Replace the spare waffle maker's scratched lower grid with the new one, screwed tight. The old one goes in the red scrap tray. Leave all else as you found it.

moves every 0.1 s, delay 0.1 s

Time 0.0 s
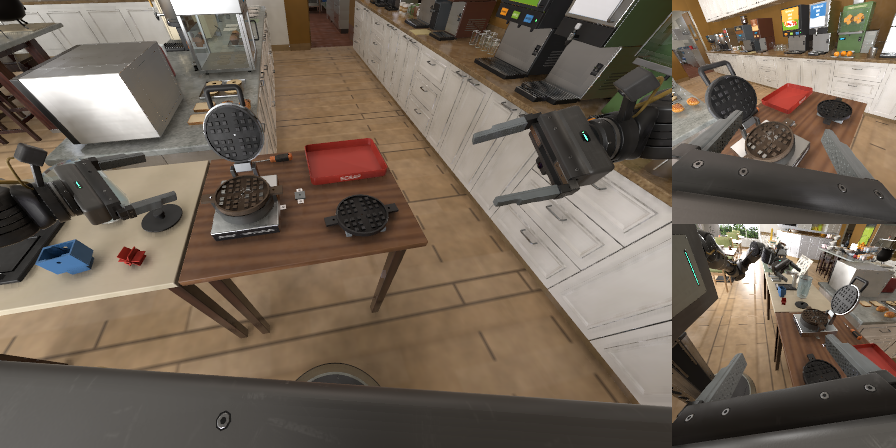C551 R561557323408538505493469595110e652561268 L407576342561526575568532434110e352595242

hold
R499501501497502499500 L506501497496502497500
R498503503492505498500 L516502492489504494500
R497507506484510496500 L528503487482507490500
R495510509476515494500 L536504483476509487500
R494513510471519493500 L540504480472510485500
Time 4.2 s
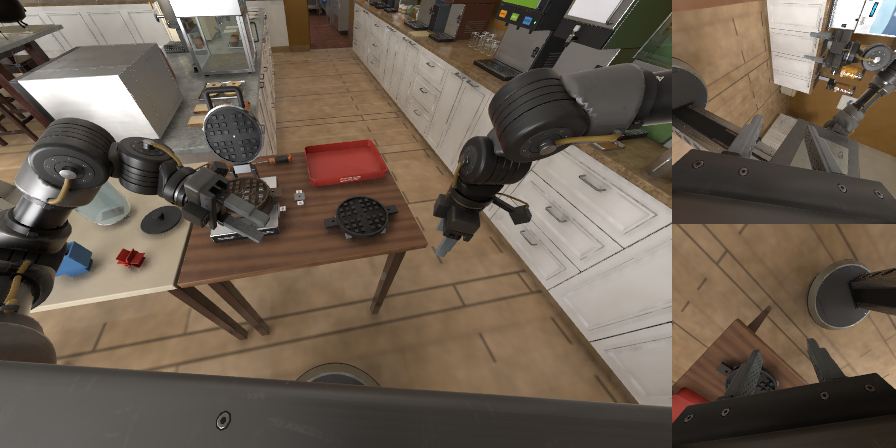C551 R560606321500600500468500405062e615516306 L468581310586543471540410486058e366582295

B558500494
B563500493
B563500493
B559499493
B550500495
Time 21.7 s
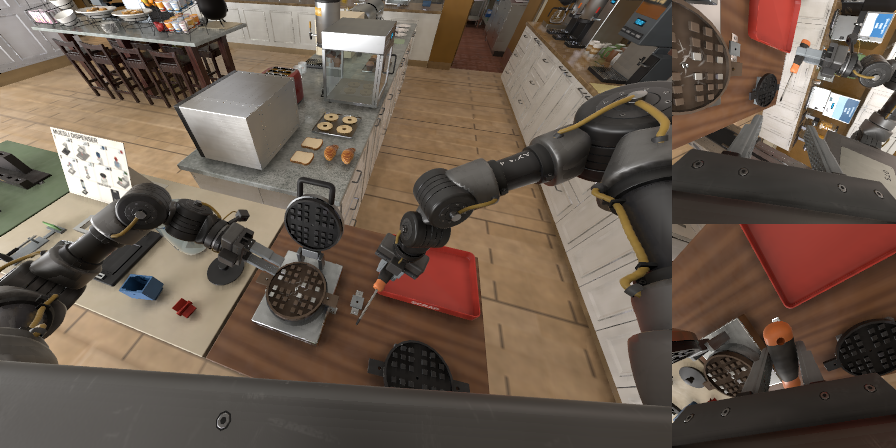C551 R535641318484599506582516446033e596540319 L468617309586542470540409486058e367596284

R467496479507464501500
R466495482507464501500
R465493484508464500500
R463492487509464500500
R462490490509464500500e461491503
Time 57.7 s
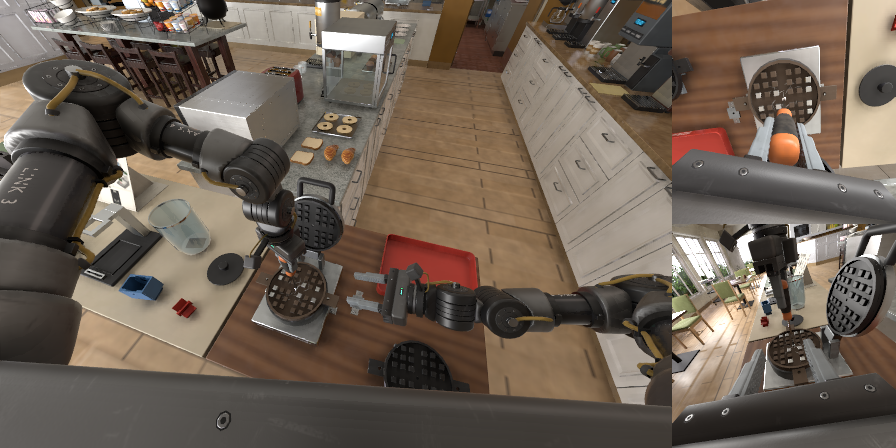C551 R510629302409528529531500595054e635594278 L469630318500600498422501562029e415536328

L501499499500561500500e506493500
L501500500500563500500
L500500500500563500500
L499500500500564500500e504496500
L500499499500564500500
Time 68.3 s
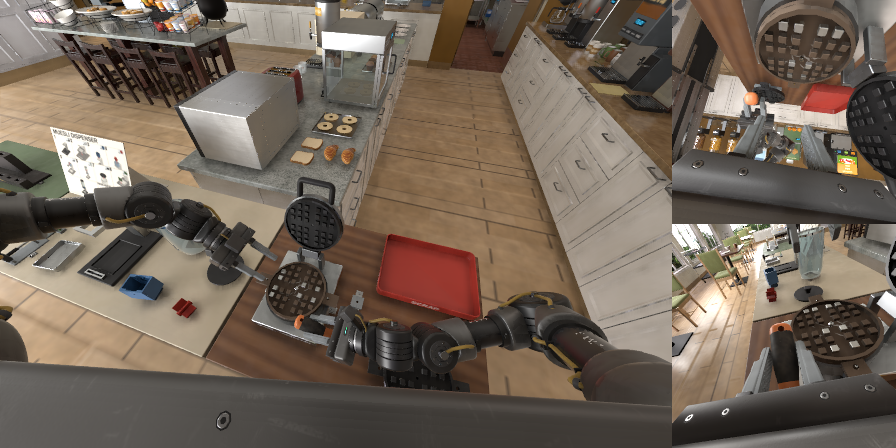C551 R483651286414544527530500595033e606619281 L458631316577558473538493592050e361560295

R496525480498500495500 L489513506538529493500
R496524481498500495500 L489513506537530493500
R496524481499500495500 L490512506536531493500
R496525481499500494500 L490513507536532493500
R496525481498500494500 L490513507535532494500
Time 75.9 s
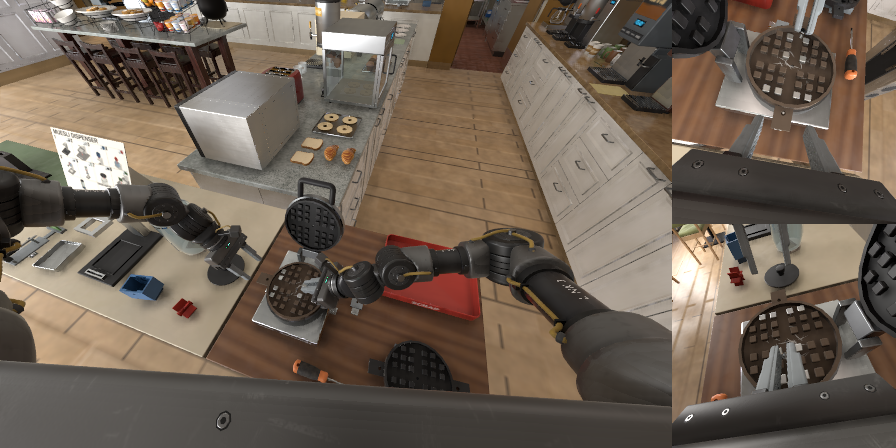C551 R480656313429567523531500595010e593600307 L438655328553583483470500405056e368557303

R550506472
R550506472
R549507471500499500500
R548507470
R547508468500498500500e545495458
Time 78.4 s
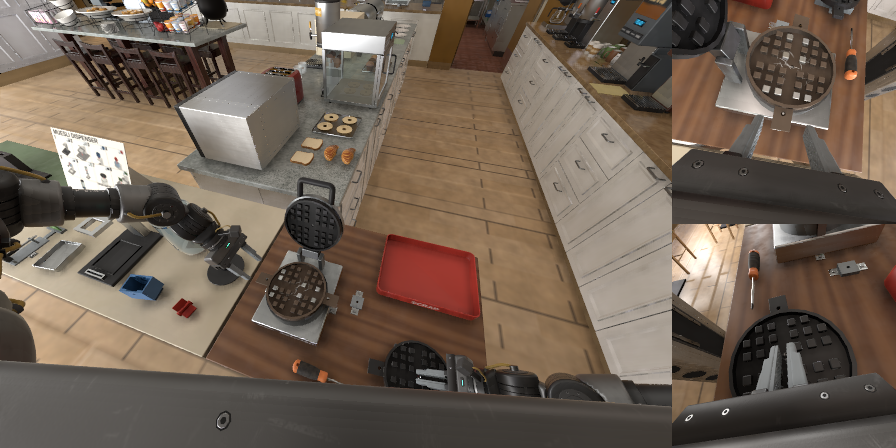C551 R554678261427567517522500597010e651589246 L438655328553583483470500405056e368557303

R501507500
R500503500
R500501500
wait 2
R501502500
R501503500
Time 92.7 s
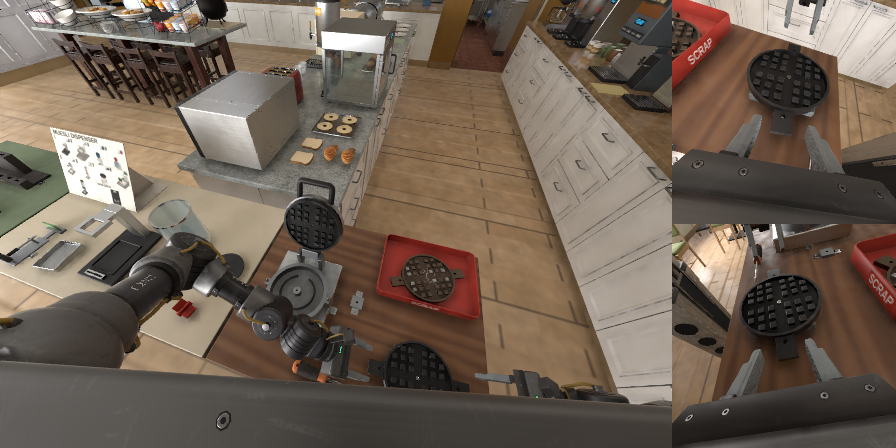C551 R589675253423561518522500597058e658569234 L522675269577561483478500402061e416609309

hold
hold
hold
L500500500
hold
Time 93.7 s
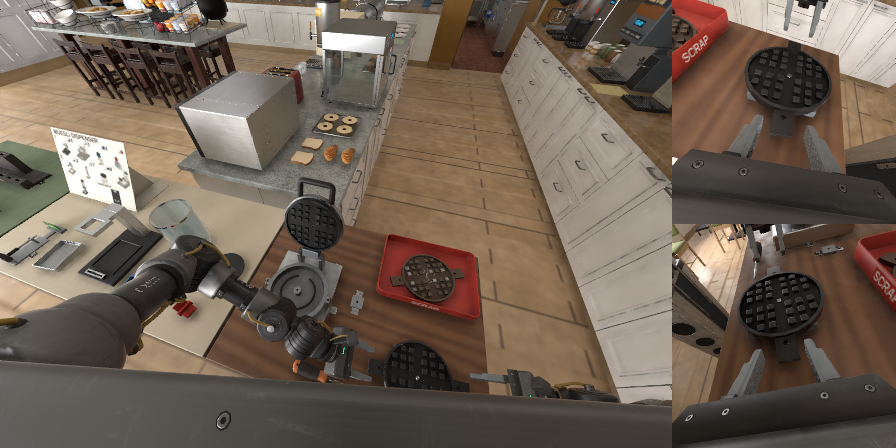C551 R587679254423561517522500598055e658572236 L525679269577561482477500403055e419610309

R489518503500501500493 L512518498500500500493e516509495
R492513502 L508514498
R496507500500500499500 L504507498
L501502499
R499500501
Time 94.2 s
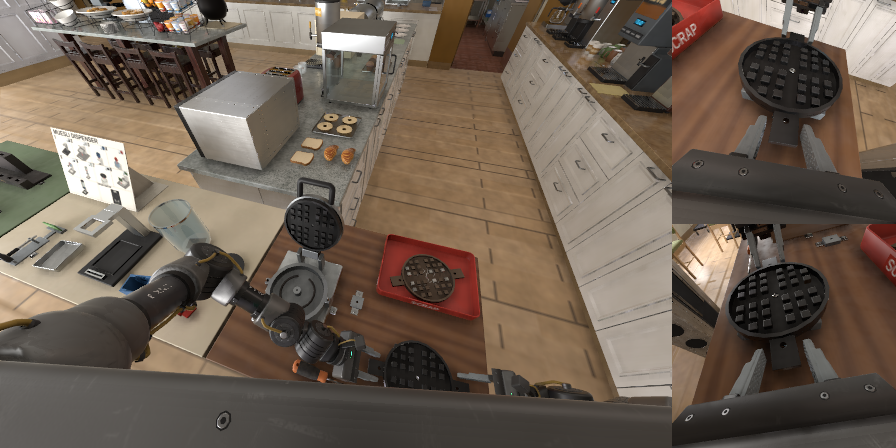C551 R583686255423561518523500597048e655581240 L529686268577561482477500403048e425615306

R500500501500500500460 L499500501500500500460
R500500500500500500460 L500500500500500500460
R500500500500500500460 L500500500500500500460
R500499500500500500490 L500500500500500500461
R500499500500500500490 L500500500
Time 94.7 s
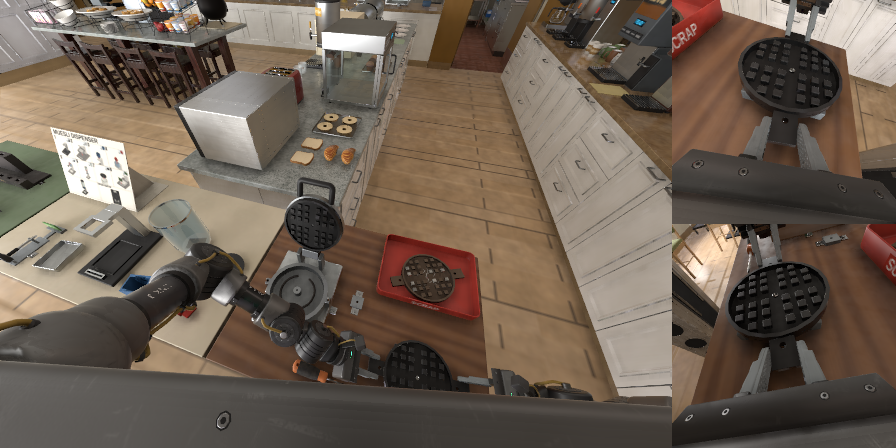C551 R583686255423562518523500597036e655581240 L529686268577561482477500403036e425615306

R500499500500500500490
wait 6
R501500501
hold
hold
hold
R498485501 L498485500
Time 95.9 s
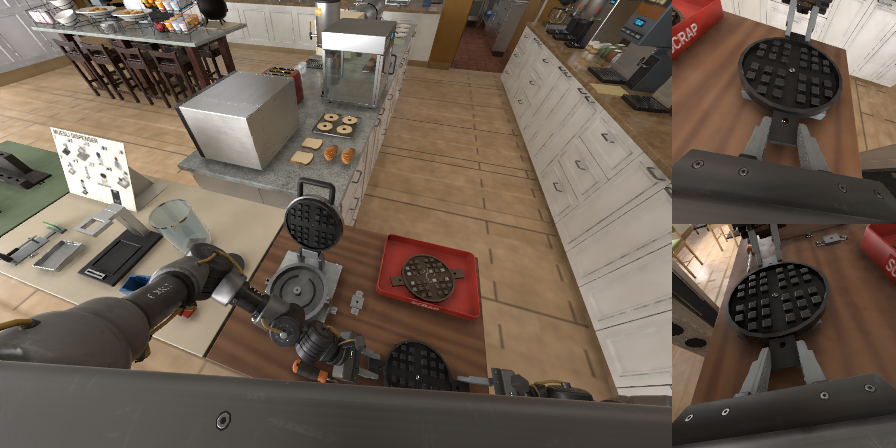C551 R583686255423562518523500597036e655581241 L529686268577561482477500403036e425615306

R495469502 L495470502
R489455507 L488455507
R481453512 L481454514500501500500
R471461522500502501500 L471461525500502500500
R464472530500503501500e499500512 L464473535e464458518
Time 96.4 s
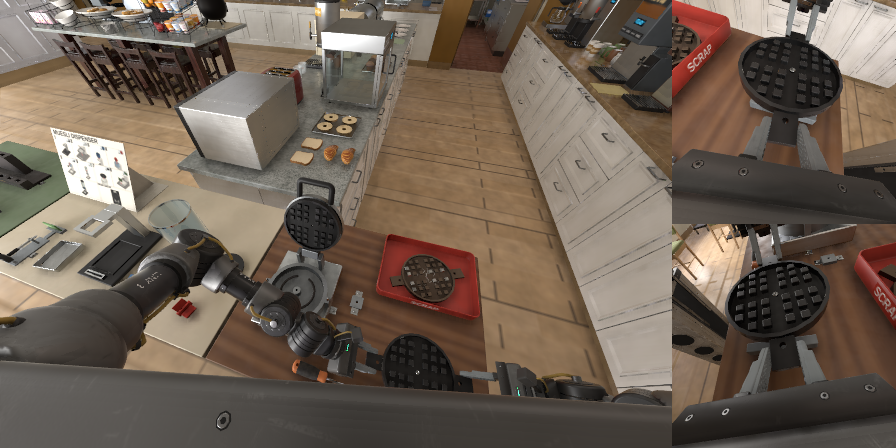C551 R579672258424562518523500597036e658570236 L525672271576562483477500403036e419606312

R459481536 L459482540499503499500e461458513
R458484539500502501500 L458485542500502500500
R456486537500502501500 L456487540500502500500
R456487534501502501500 L456488538500502500500e458469495
R453488533501502501500 L453489536500502500500e457476488
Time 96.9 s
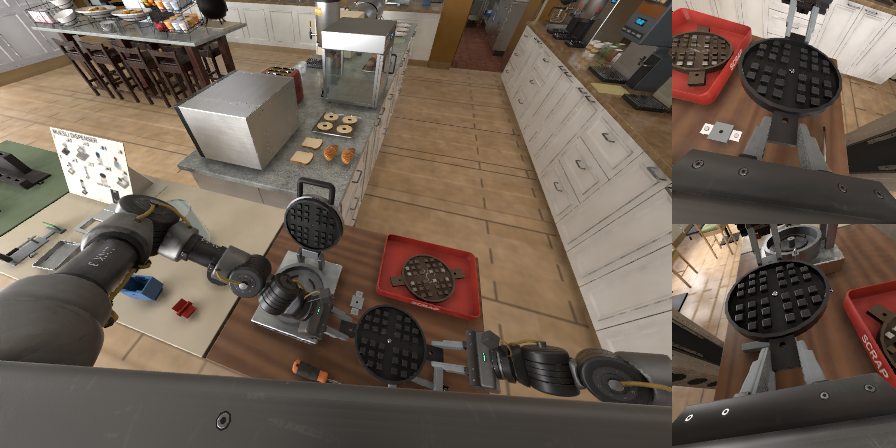C551 R560662274425563520527500596036e656574246 L507661288576561479473500404036e401587317

R452490533 L452491535
R451493532500501501500 L450494533501501501500
R449494530e470524547 L449496532
R448496528500501501500e466523548 L448497529
R448496527e462521547 L448498527
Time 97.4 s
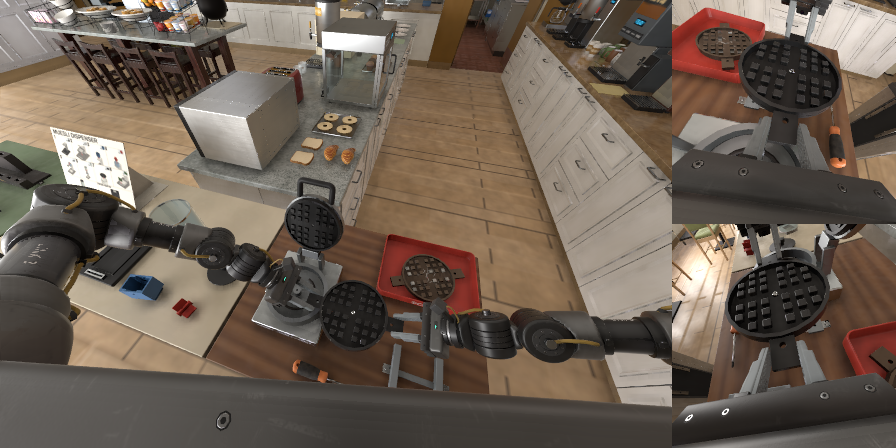C551 R536658289425562523529500596036e645587267 L483658306576561477471500404036e382575311

R447498526e459519545 L447499527500501501500
R447498526e456516543 L447499526
R447498526500501501500e453513541 L447499527
R449499525e454511537 L449500525
R455505522e458511528 L455506522
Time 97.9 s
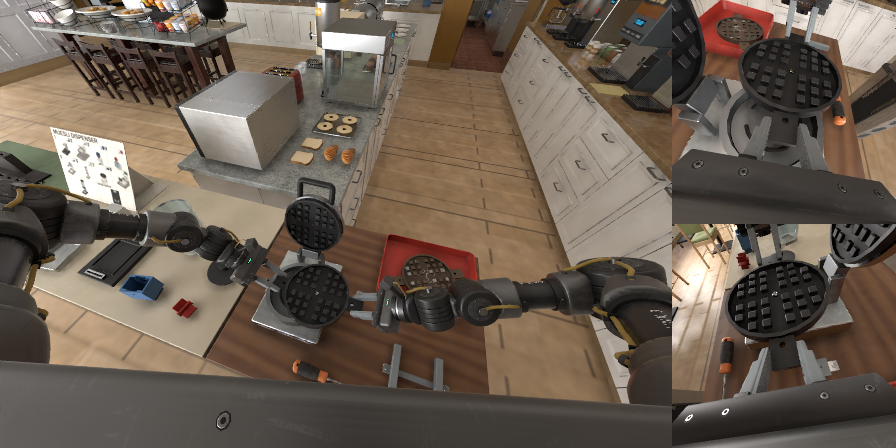C551 R511658302425562523530500595036e624596289 L458657319575561476470500405036e371567304

R465512517e466513517 L465513517
R481517509e479514504 L481518510
R493518503e491513497 L493519504
R500512500e498509495 L500513500
R501504499e500504497 L501505499
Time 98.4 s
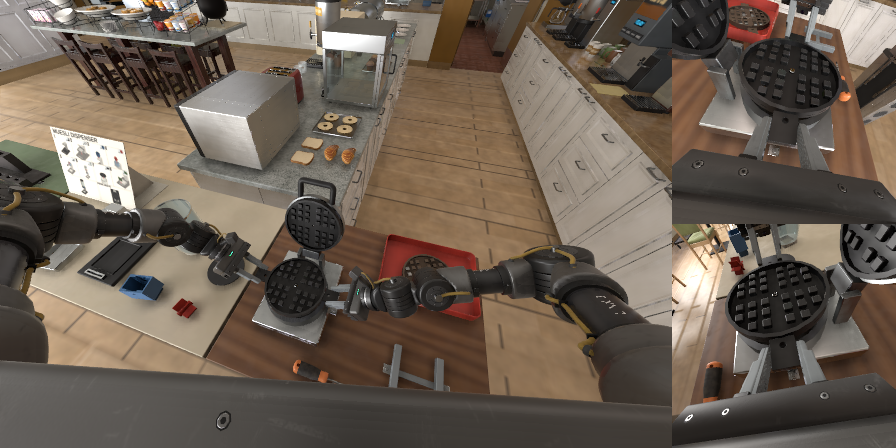C551 R496664309425562523530500595036e610601297 L443664326576561476470500405036e372569303

R500499499e501500499
Re501500499
hold
hold
hold
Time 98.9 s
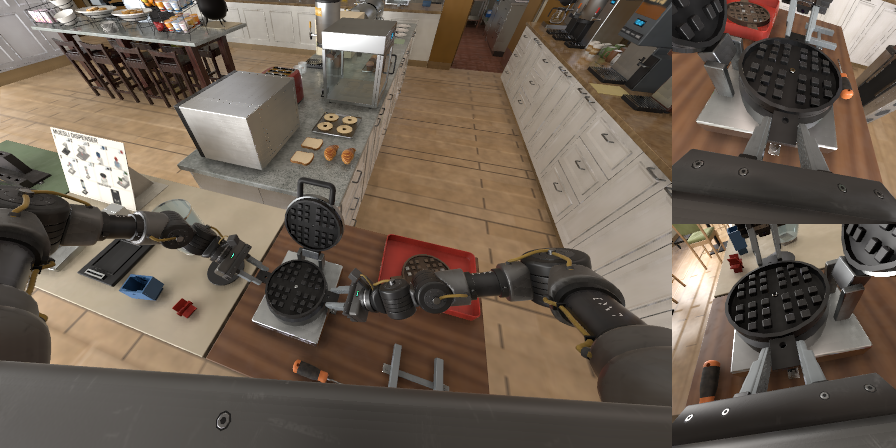C551 R496665309425562523530500595036e609602297 L443665326575561476470500405036e372570304

hold
hold
hold
R500501499 L500502500
R500504499 L500505500
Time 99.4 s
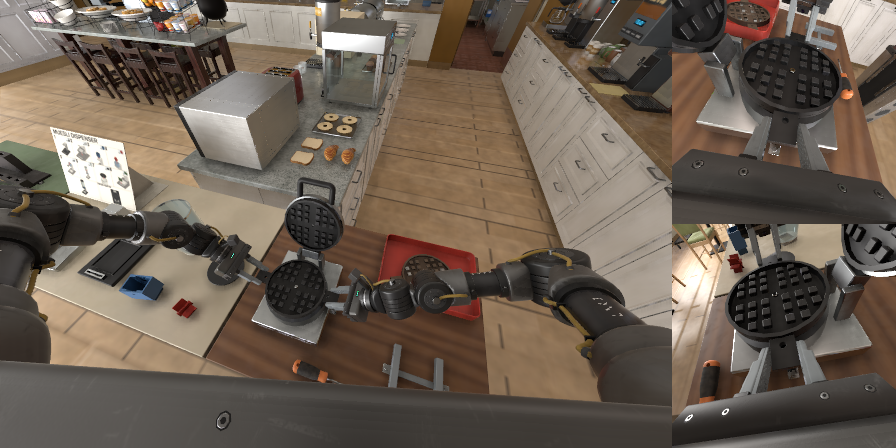C551 R496665309425562523530500595036e609602297 L443665326575562476470500405036e372569304

R500506499 L500507500
R500506499501500501500 L500507500
R500505499 L500507500
R500505499 L500507500
L500504500
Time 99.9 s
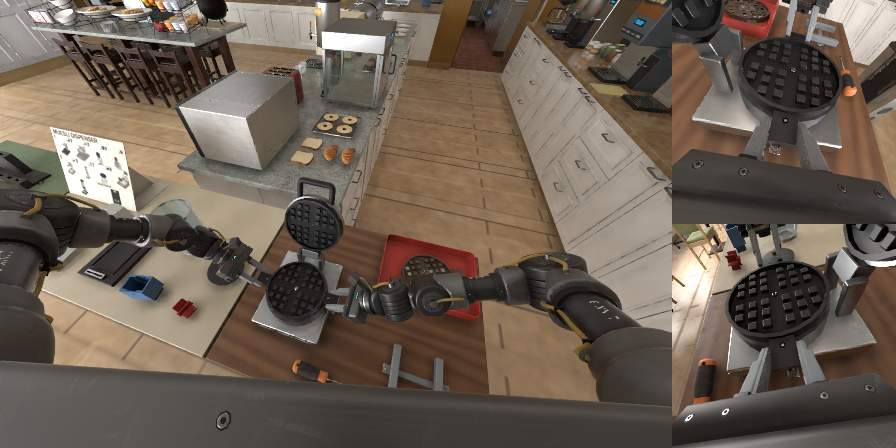C551 R496669309425562524531500595036e609604295 L443669326575561476469500405036e373572305

R500501499 L500502500
hold
hold
hold
R500499500500500500516 L500502500500500500516
hold
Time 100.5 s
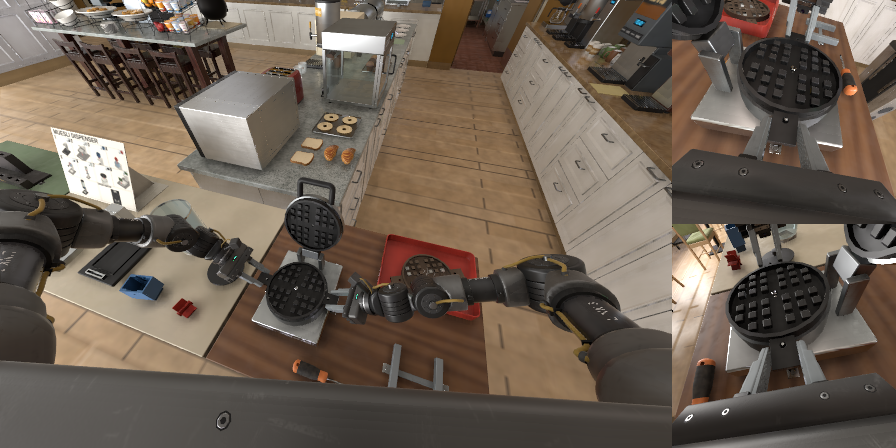C551 R496670309425562524531500595036e608605295 L443669327575562476469500405036e373573305

hold
hold
R506496498 L497494500
R516487495 L491482502
R522479486 L484469505498498501500
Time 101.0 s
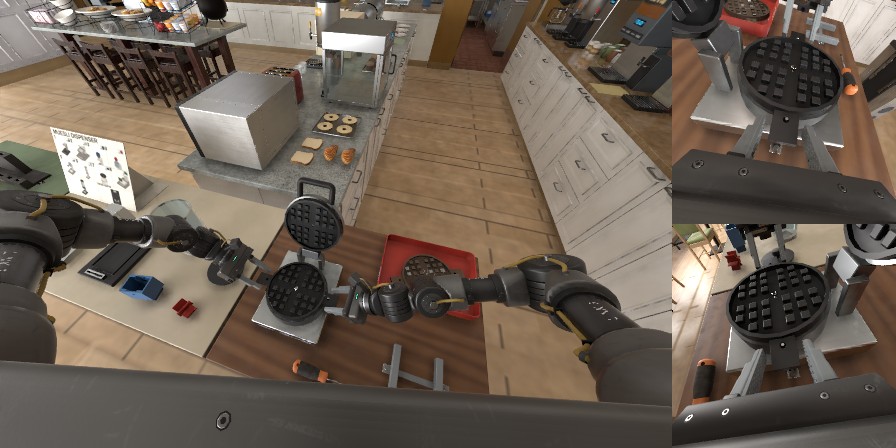C551 R496669309425562524531500595052e609605295 L443669326575562476469500405052e373573305

R521477474500500500504 L481459505494495502500
R511484461 L486461503485489504500
R496496453e503519481 L497470498475481506500
R485506449500500500506e491532477 L506481495468475508500
R480510449e485539472 L509487494465473509500
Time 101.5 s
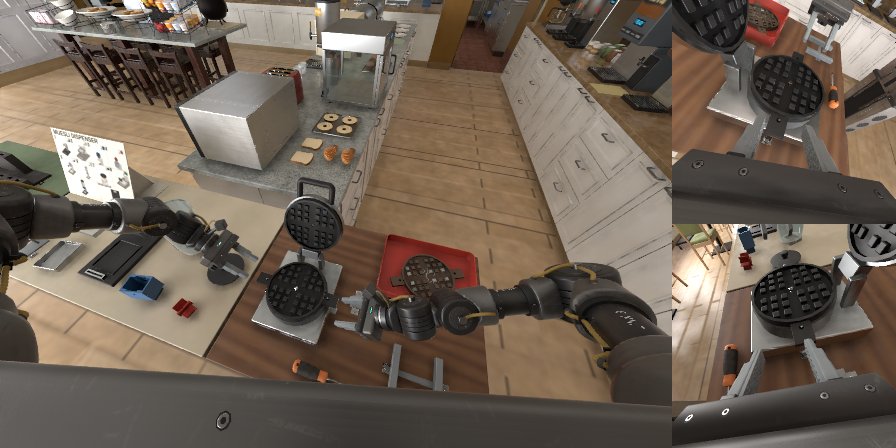C551 R503661298425562524531500595056e618604288 L436654328575561476479487403052e366562300

R480510449 L510488494464473509500
R480509447 L511487493464473509500
R482512451500500501503 L511487492464474509500
R484517457 L510486493464474510500
R489521470 L510486493464474510500
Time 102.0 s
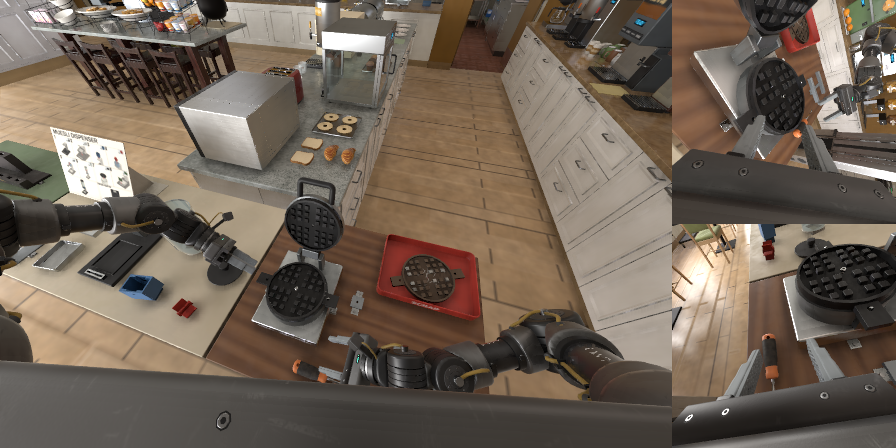C551 R493666270425562524531500595061e610624270 L441647325578558475530431434052e363564296

R494522486 L510487494464474510500
R499518496e496504497 L511488494463474509500
Re498500503 L511488495463475509500
R501502501 L510488494464476509500
R500500500 L510488494465477509500
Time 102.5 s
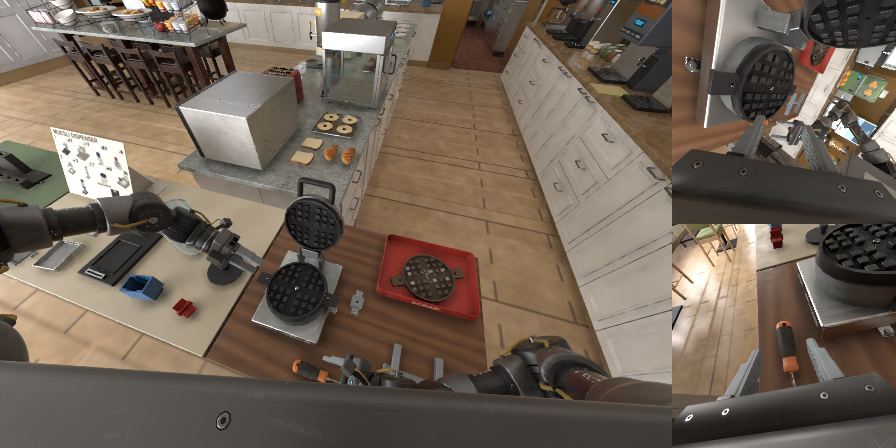C551 R490675262425561524531500595061e606630262 L447640322580555474557418504052e361565293

L508490494470481508500
L506492496477486506500
L503495498486491503500
L502498499
hold
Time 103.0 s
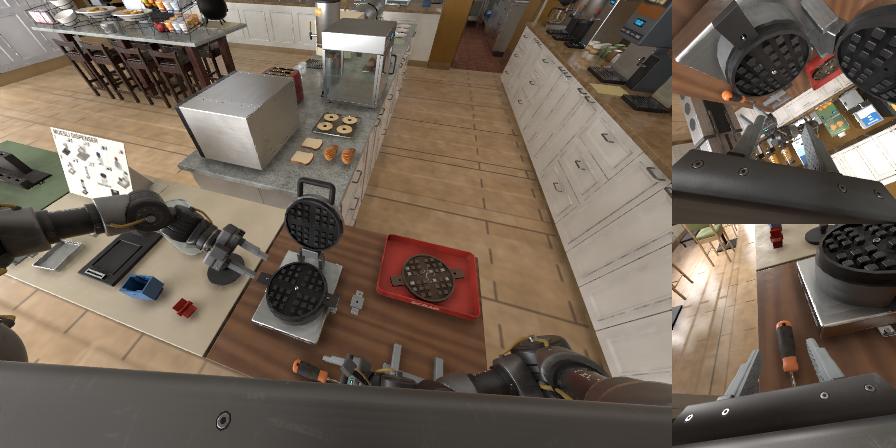C551 R490675263425561524531500595061e606630262 L450636320581553474558438553052e360567291

L501499500500500500500
hold
hold
hold
R492509503
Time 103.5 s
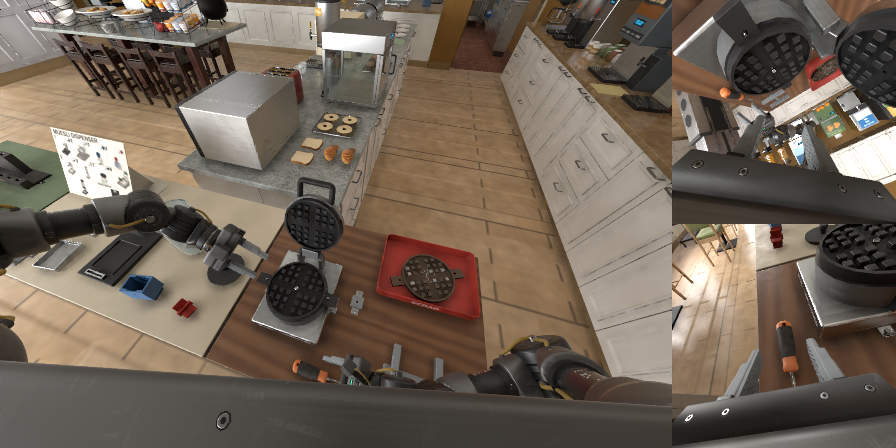C551 R490675262425561524531500595061e606630262 L450636320581552474557440556052e359567291

R483519506500500500497
R476527508500500500507
R475529508500501500490
R480526506
R487520504 L500500499
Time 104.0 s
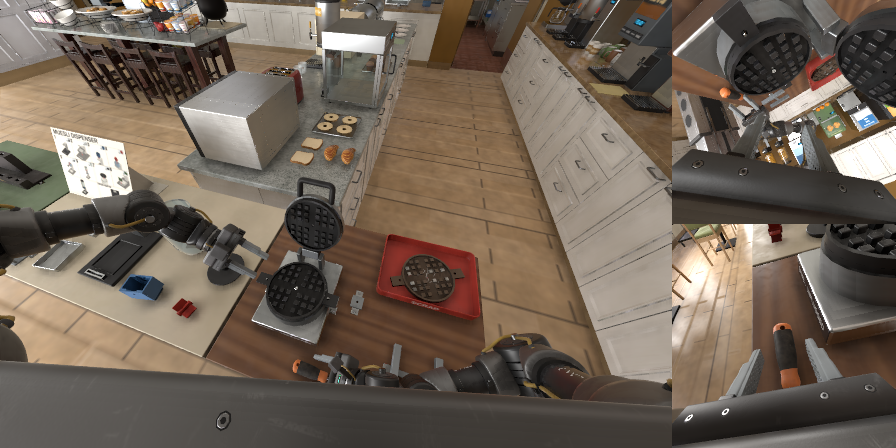C551 R482684265425561524531500595058e598633263 L450636320581552474557440556052e360567291

R494510502
R498504501
hold
R500500500500500499460
R500500500500500500460
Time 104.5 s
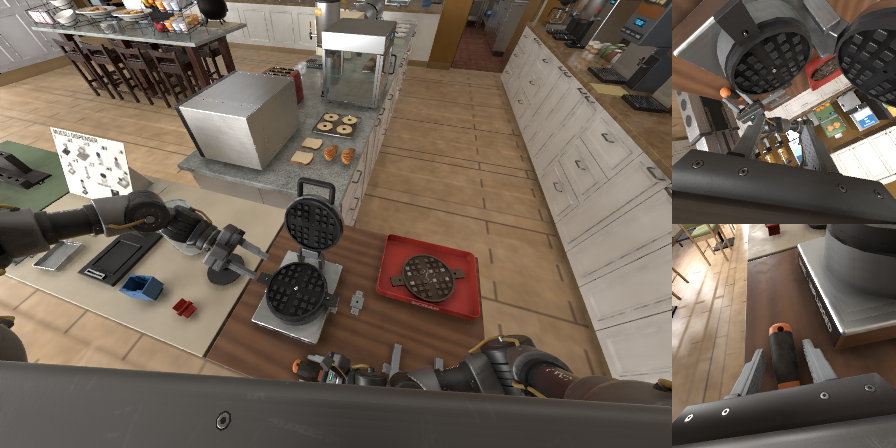C551 R479689266425561525532500595051e593635263 L450636319581552474557440556052e359567291

R500500500500500500462
R501500500
hold
hold
hold
R502486499 L503497499491494503500
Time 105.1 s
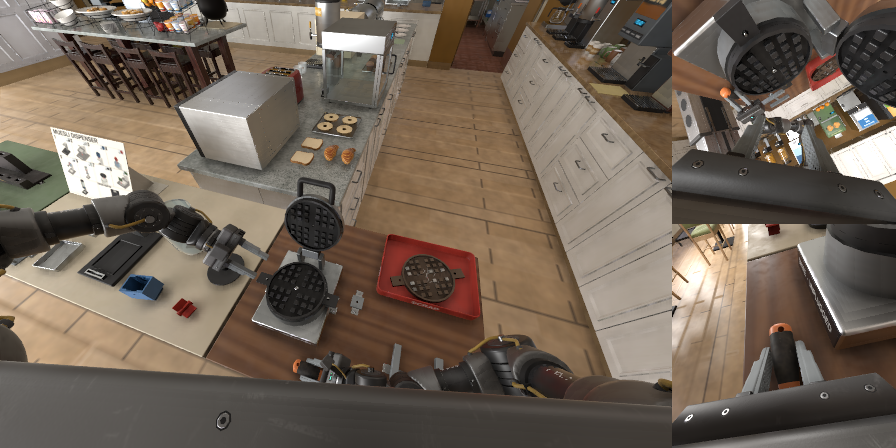C551 R479689266425561525532500595033e593635263 L450636319581552474557440556052e359567291

R504470498 L506493497481488505500
R506454499 L508490495472483508500
R507447500 L509489494467480509500e499500499
R505443507501500502500 L510488493464479510500e499499499
R504445514502499505500 L510488494464478509500
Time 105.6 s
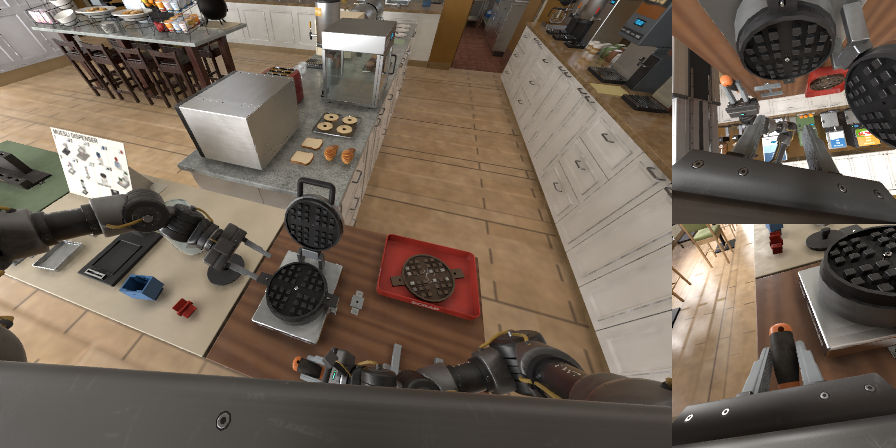C551 R481671266425562525531500595033e597633265 L453632318582551473544474586052e359567290

R501448526503499507500e509480532 L510487494463478509500
R499452534503500509500e509474539 L509488494463479510500
R497457540503500510500 L509488494463480510500
R497458543503500512500 L510488494463479510500
R497459544503499512500 L510487494463479510500
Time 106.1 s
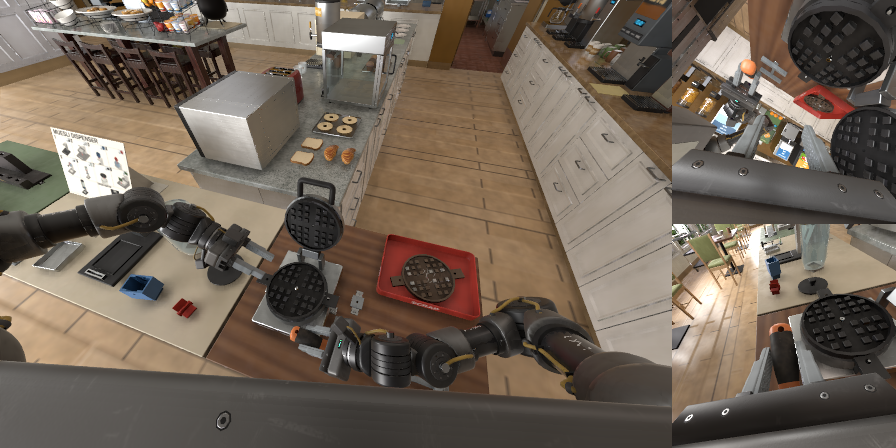C551 R481647281418550527531500595033e602623280 L458626314584547473509537593052e358568289

R497460543504499511500 L510487493463480510505
R498462542504500510500 L510488493463481509500
R498464539503500510500e506474522 L510488494463481509500e501500500
R498471531502500509500e505478517 L509488494464481509500
R498479522502500506500 L509488494466483509500
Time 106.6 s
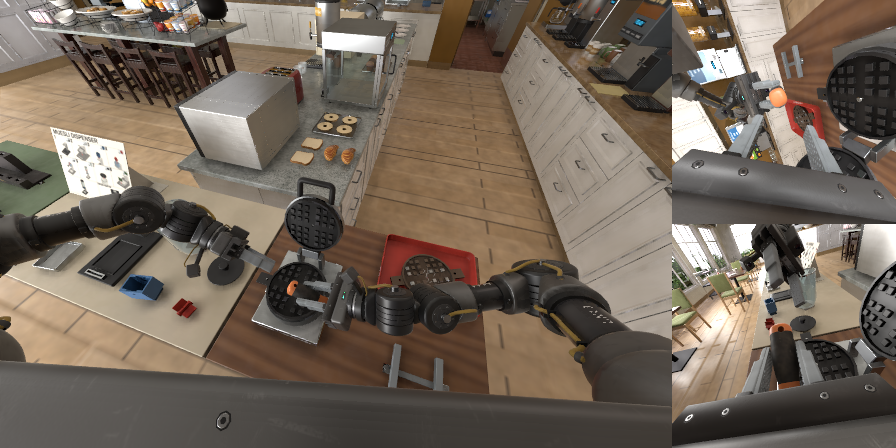C551 R480628301410532529530500595033e606608294 L463620312585544472474582551057e358569288

R500489511502500503500 L507491495472486507500
R500495504 L505493496480490505500
L503497498489495503500
L501499499496498501504
hold
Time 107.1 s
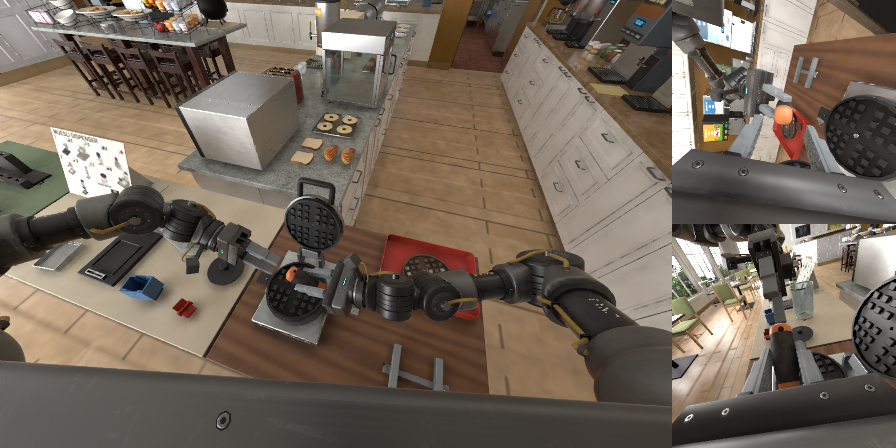C551 R479625306409528529530500595033e607604297 L466617310586542472460591513057e358569288

hold
L500500500501501500497
hold
L501499500500500500500
L501500500500500500507
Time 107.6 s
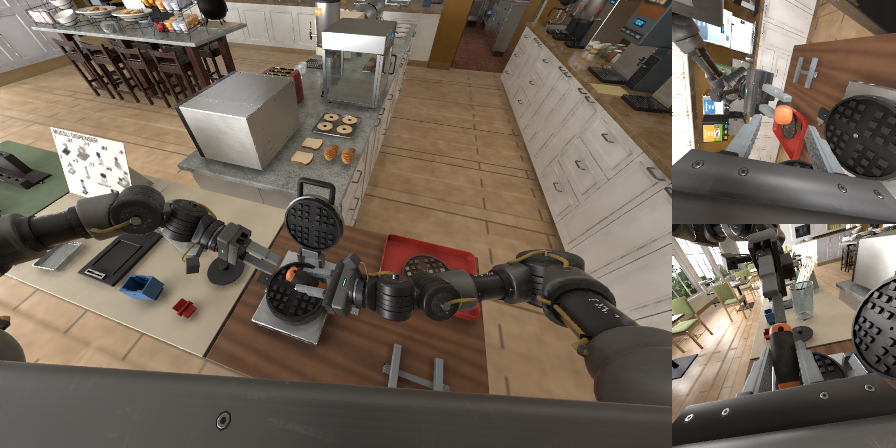C551 R479625306409528529530500595033e607604297 L466617310586543472460590513058e358569288

L500500500
L500500500500500500500
L502500499
L513506496
L526512492500500500503
L536516488
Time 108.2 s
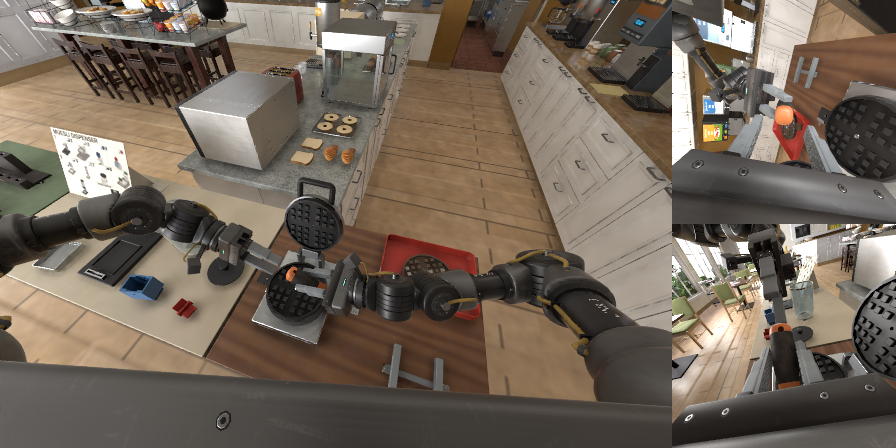C551 R479625306409528529530500595033e607604297 L467617310586542472460591513058e359570289

L539516488500500500491
L532515490
L523511492
L512506495
hold
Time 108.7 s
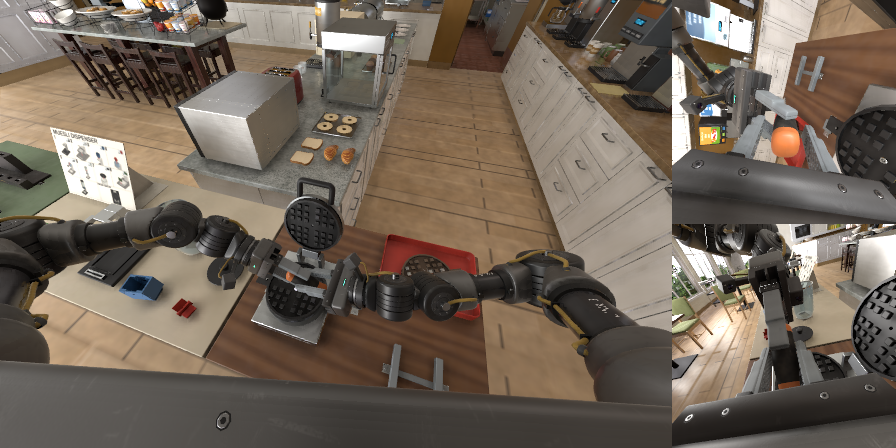C551 R479625305409528529530500595033e606604297 L483625305586542472460591513052e367580296

hold
L500500500500499500460
L500500500500500500460
L500500500500500500462
hold
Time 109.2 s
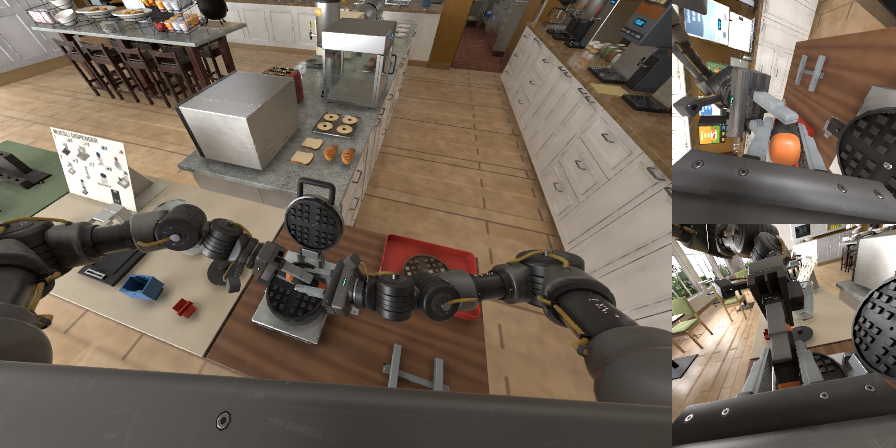C551 R479624305409528529530500595033e607604297 L484626304586542473459591513029e368581296

hold
hold
hold
hold
R500501500500500500521
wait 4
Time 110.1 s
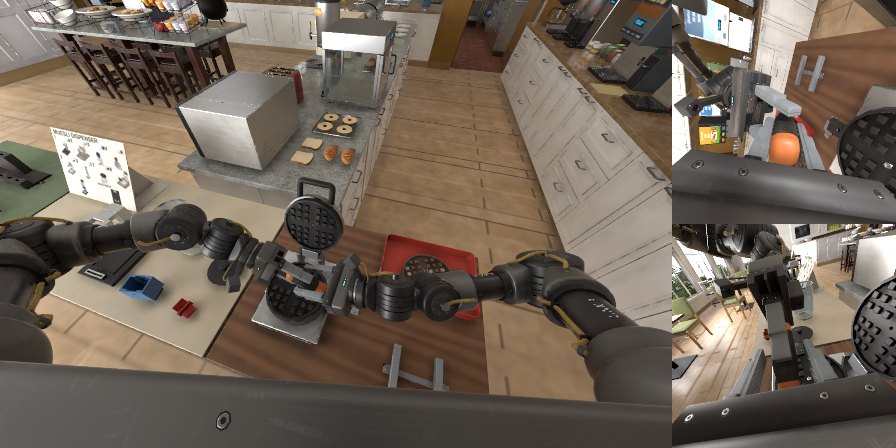C551 R479625306409528529531500595052e607604297 L484625304586542473460591513029e368581296

hold
R507496497 L495497502501500502500
R520491493 L486493506503501505500e494483501
R535490490 L483490509507502511500e495474506
R547493489 L486491510511503519500e505467518
R552502492 L492493510514504525500e518465530
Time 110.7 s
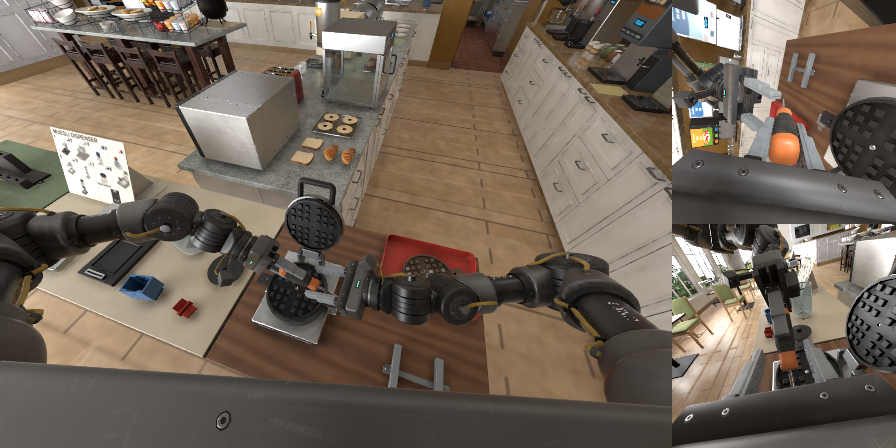C551 R489622303409528529531500595054e614602294 L479623306581552474451585519029e367575297

R550512497 L493494511514506528500e529460538
R542518501 L492496512514506529500
R531517503 L490498513514507530500
R518512501 L489500513514507530500
R508505500 L489501513513507529500e561454535
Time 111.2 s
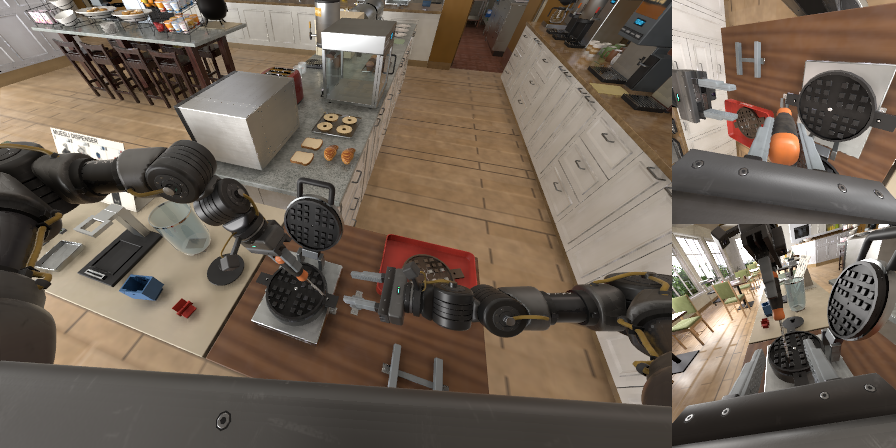C551 R509628302409528529531500595054e633595280 L475621312545588485422547541029e380557314

L489503512512507529500e567446530
L490505511511507527500e568445523
L492506509508506522500e559457515
L494511506505504514500e541478508
L496512502e521495503
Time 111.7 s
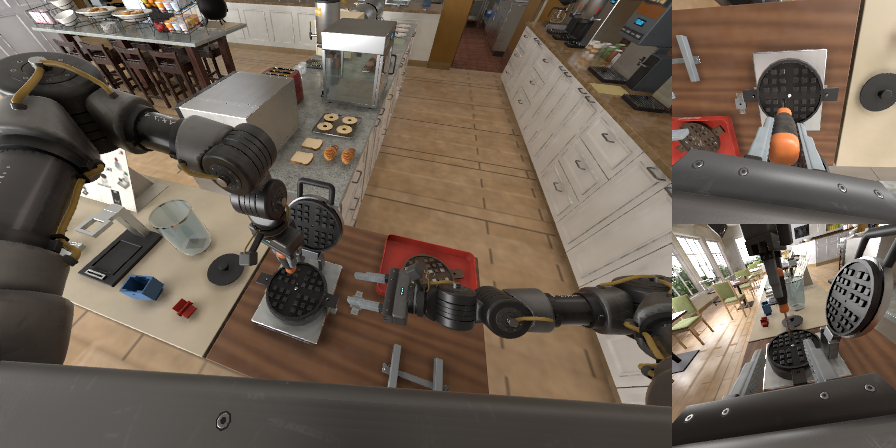C551 R510629302409528529531500595054e634594278 L470624317503600499416503555029e409534327

R498500500 L498508500501500502500
hold
L500500500500500500500
hold
hold
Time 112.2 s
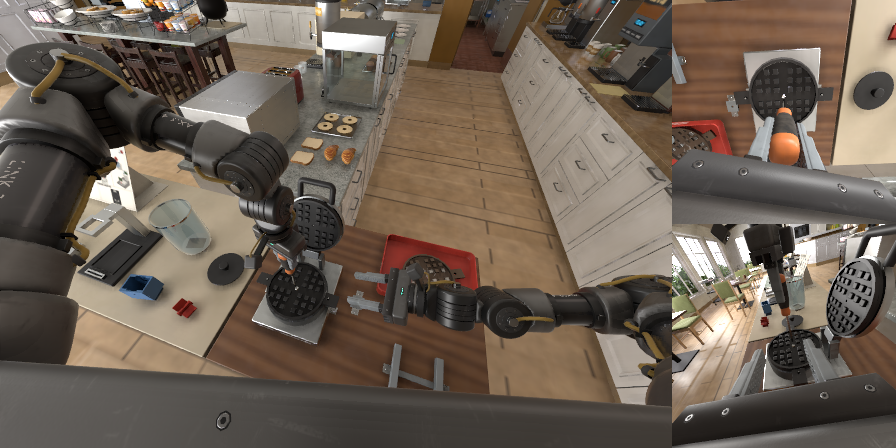C551 R510628302409528529531500595054e635594278 L470626318500600500417500555029e416532328

hold
hold
hold
hold
L498505500500500499500
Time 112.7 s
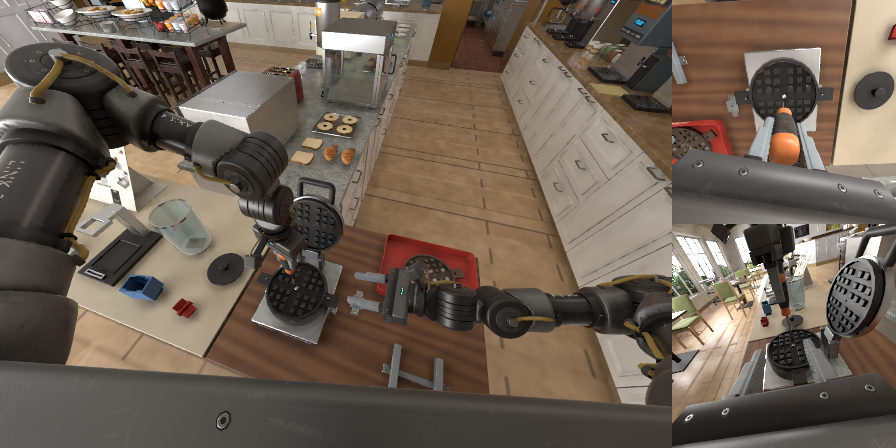C551 R510628302409528529531500595054e635594278 L470626318500600500417500555029e416532328

L497510500500500498500
L497511500
L498508500
L500506500
L501505500500504500500
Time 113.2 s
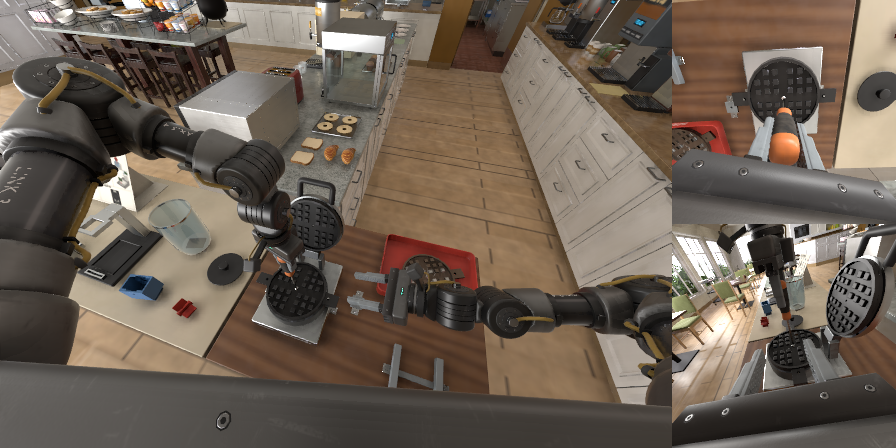C551 R510628302409528529531500595054e635594278 L469630318502600500417501555029e414536328

L500503501500524501500
L500502501500547500500
L500502501500562500500e504499500
L501502501500565500500
L501502501500565500500
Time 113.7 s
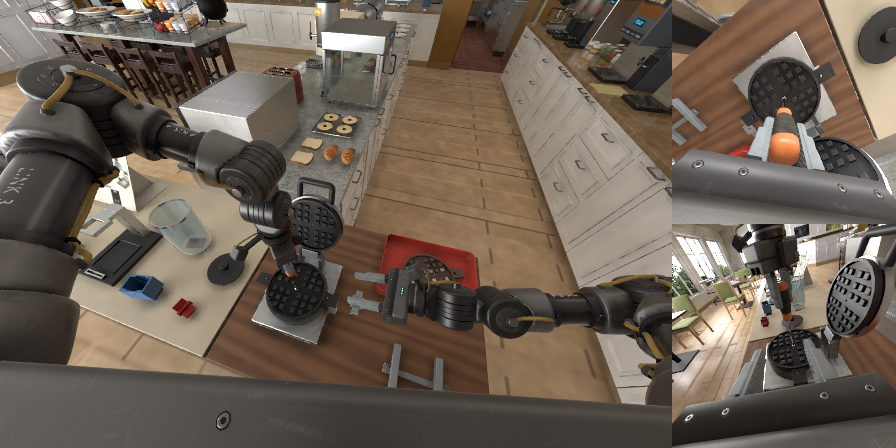C551 R510628302409528529531500595054e635594278 L469631318501600499465502594029e414536328

L502502500500565500500e506497501
L502502500500566500500
L502502499500566500500
L501502499500565500500e506497501
L501502499500566499500
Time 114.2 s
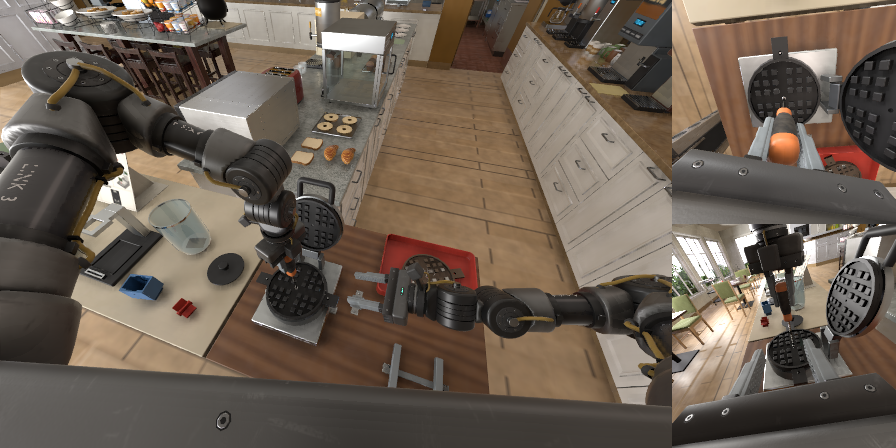C551 R510628302409528529531500595054e635594278 L470631319499600498558502581029e416535329

L501502499500565500500
L501502498500565500500e505497501
L500502498500566500500
L500502498499566500500
L500502498499565500500e502498500
